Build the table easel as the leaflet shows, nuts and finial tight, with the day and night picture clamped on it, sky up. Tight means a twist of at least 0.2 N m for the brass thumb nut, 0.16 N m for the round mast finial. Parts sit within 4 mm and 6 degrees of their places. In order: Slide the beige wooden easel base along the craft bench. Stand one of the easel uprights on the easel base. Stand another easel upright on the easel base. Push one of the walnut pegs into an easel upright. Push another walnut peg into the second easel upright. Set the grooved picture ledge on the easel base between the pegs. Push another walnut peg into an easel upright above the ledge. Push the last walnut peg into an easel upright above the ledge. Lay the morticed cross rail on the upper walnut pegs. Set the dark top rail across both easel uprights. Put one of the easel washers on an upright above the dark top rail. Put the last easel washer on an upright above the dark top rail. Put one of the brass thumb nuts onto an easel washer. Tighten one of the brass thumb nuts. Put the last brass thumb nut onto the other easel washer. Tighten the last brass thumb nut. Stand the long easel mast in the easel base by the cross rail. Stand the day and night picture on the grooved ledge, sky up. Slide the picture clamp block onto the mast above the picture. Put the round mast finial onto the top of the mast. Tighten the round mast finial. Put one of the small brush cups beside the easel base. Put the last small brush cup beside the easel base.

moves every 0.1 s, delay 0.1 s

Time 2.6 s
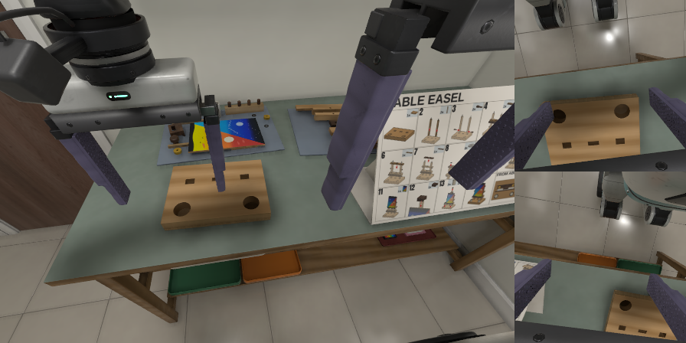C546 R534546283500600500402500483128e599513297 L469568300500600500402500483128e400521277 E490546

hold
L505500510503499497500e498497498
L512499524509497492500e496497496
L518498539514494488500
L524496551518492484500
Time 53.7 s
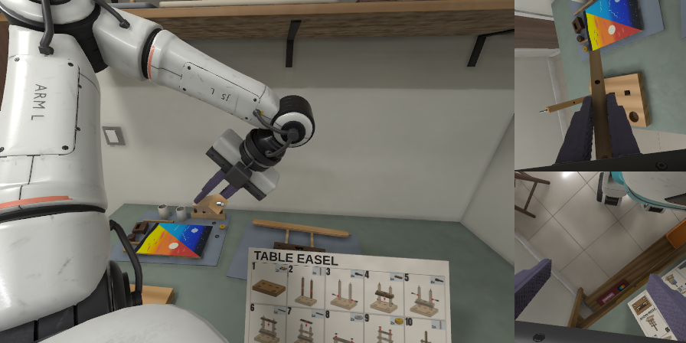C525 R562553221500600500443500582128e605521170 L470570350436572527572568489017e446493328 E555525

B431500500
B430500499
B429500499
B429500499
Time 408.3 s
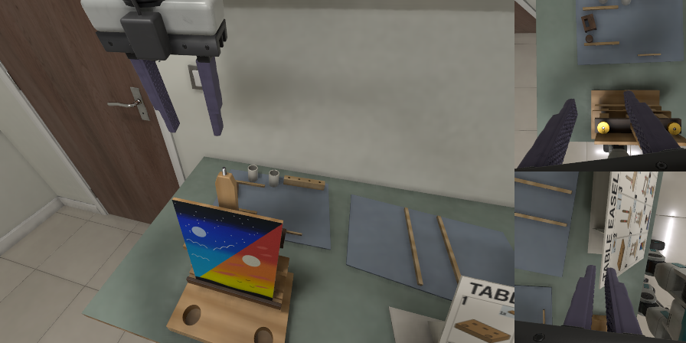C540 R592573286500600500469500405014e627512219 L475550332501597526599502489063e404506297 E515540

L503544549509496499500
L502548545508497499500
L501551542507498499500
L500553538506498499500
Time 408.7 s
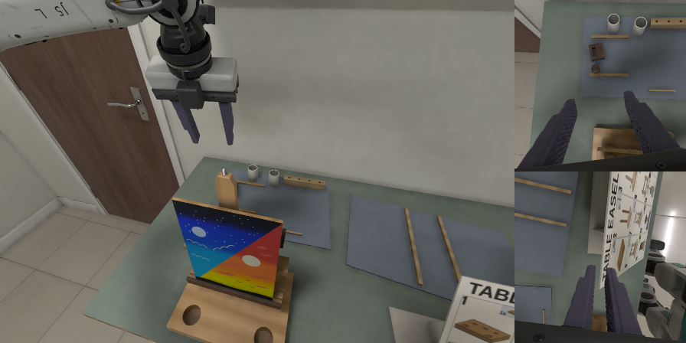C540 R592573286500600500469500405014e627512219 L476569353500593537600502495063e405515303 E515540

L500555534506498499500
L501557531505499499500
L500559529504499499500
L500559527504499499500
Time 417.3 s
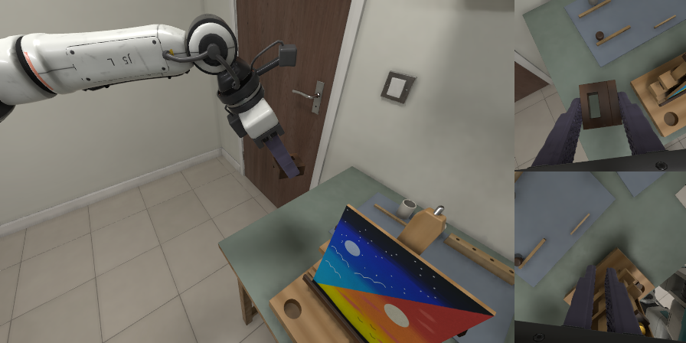C540 R592573286500600500469500405014e627512219 L519575338548587511520501402046e413526311 E515540

L529467455499529499500
L529468455499530500500
L529469455500530500500
L529470455500530500500e541487501
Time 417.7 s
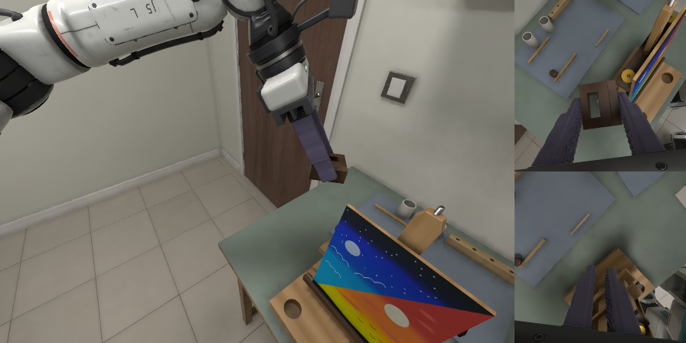C540 R592573286500600500469500405014e627512219 L531560318548587487475500403046e425522313 E515540

L528470454500529500500
L527470455500529500500
L526473456500529499500
L524479459499528499500
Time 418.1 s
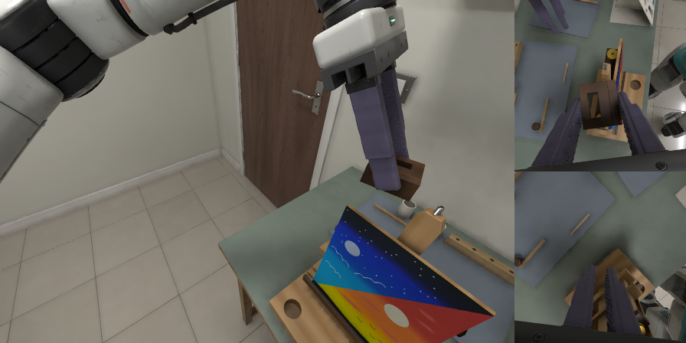C540 R592573286500600500469500405014e627512219 L544547298537587468435500424046e446516313 E515540

L517496472500519500500
L509512486500509500500
L502512496
hold
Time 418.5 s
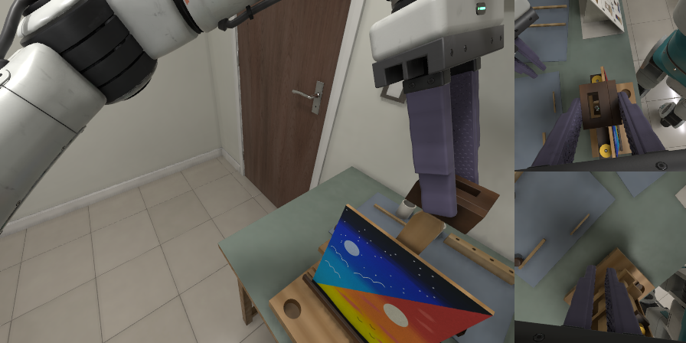C540 R592573286500600500469500405014e627512219 L550547288528587459418500442046e461516310 E515540

hold
L500500500500500500500
hold
L500502501
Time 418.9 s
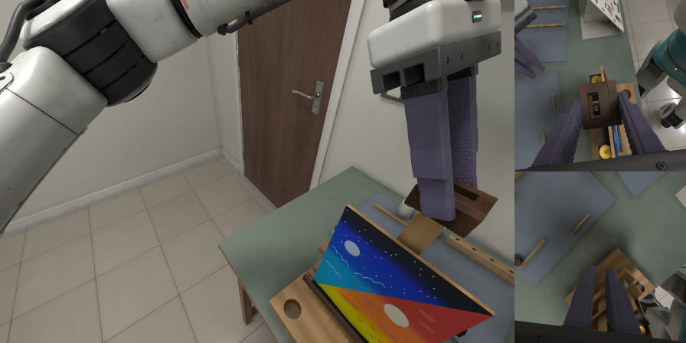C540 R592573286500600500469500405014e627512219 L550547288529587459418500442046e460516310 E515540

L501503501
L501504501
L500505500
L500506500
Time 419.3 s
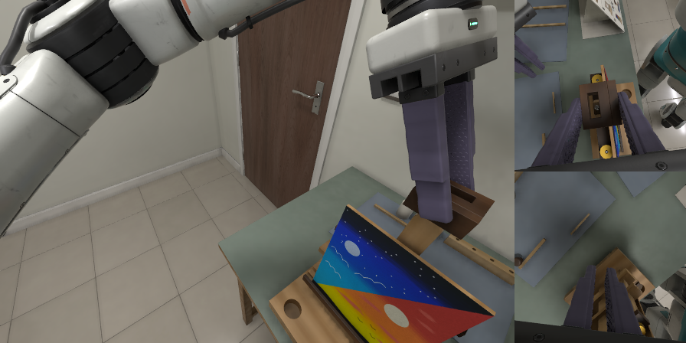C540 R592573286500600500469500405014e627512219 L550549288529587459418500442046e461517310 E515540

L500506500
L500505500
L500505500
L500505501
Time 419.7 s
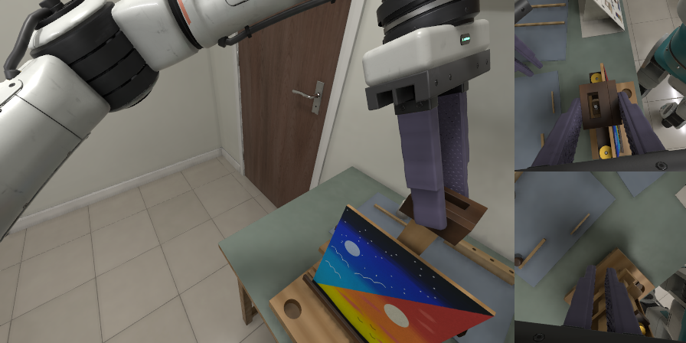C540 R592573286500600500469500405014e627512219 L550551288529587459418500442046e460518311 E515540

L500506500
L500506500
L499505500
L499505500
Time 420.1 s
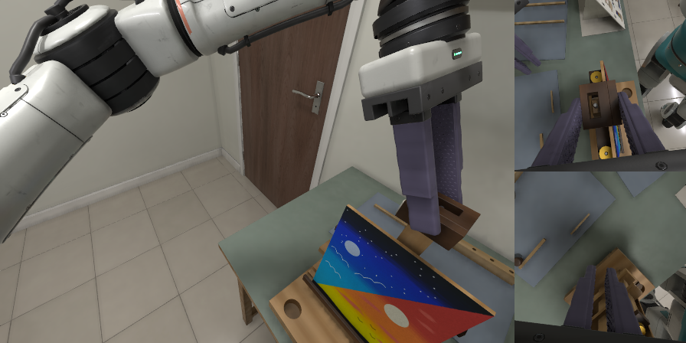C540 R592573286500600500469500405014e627512219 L550554288529587459418500442046e460520312 E515540

L500505500
L501505500
L501505500
L500505500
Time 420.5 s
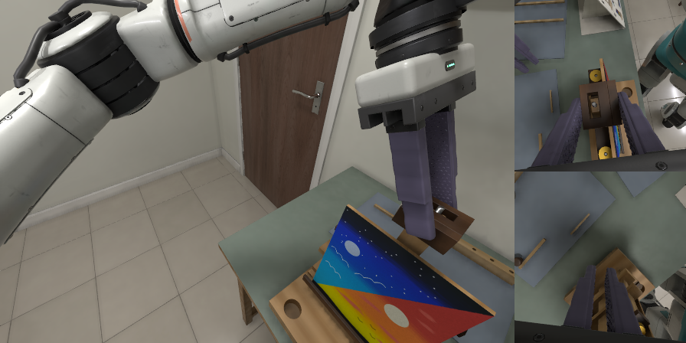C540 R592573286500600500469500405014e627512219 L550556288529587459418500442046e459521312 E515540

L499506500
L500506500
L500505500
L500505500
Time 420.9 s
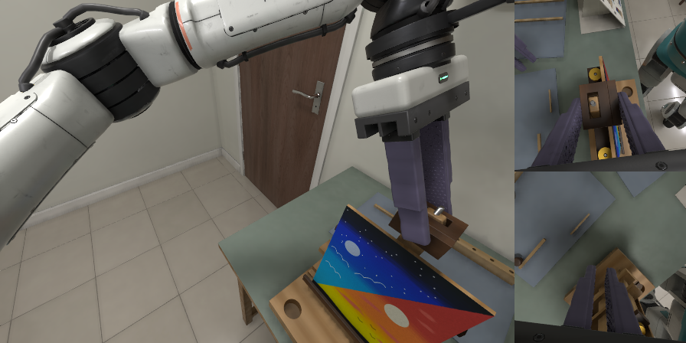C540 R592573286500600500469500405014e627512219 L550558288529587459418500442046e459522313 E515540

L500505500
L500505500
L500506500
L500506500
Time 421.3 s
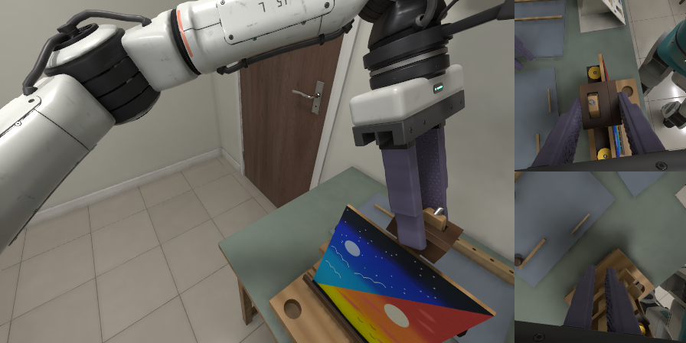C540 R592573286500600500469500405014e627512219 L550561288529587459418500442046e458523313 E515540

L500505500
L500505500
L500505500
L500505500
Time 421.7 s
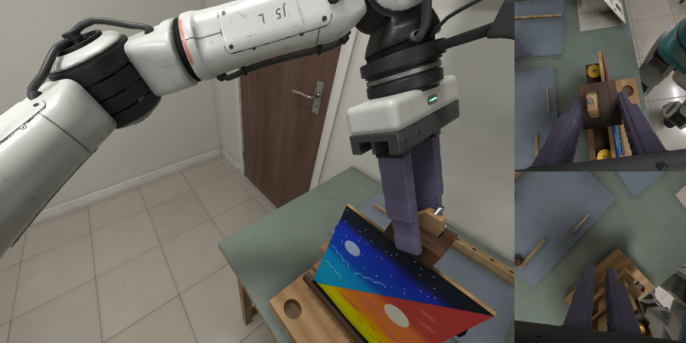C540 R592573286500600500469500405014e627512219 L550563288529587459418500442046e458525314 E515540

L500505500
L500505500
L500505500
L500506500
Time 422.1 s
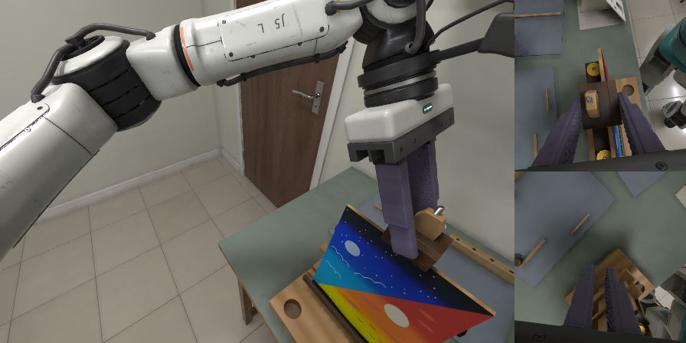C540 R592573286500600500469500405014e627512219 L550566288529587459418500442046e458526314 E515540

L500506500
L500505500
L500505500
hold
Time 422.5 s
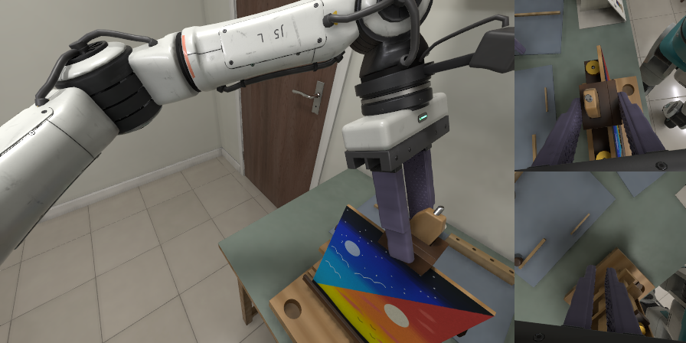C540 R592573286500600500469500405014e627512219 L550568288529587459418500442046e458527314 E515540

L500500500
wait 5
L500500500500500500515
L500500500500500500511
hold
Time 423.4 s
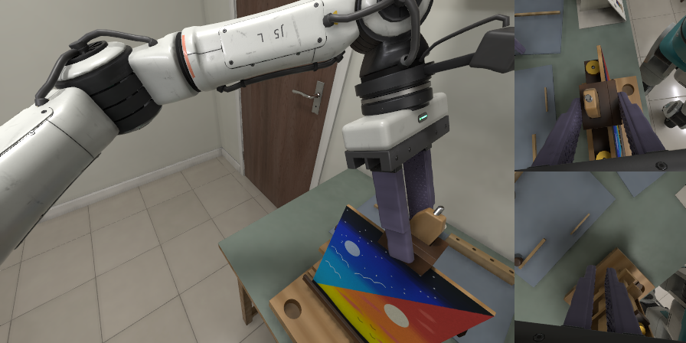C540 R592573286500600500469500405014e627512219 L550568288529587459418500442046e457527314 E515540

hold
hold
hold
R498511512500495498535 L496489505
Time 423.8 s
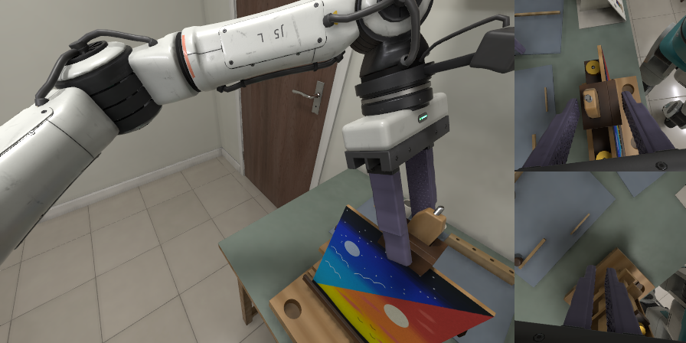C540 R592573286500600500469500405014e627512219 L550568288529587459418500442057e458527314 E515540

R495523526501490496500 L493478511
R493533537501485494500 L491472514
R492539544501482493500 L487473515501500500500
R492542547502481493500 L474482518506499501500
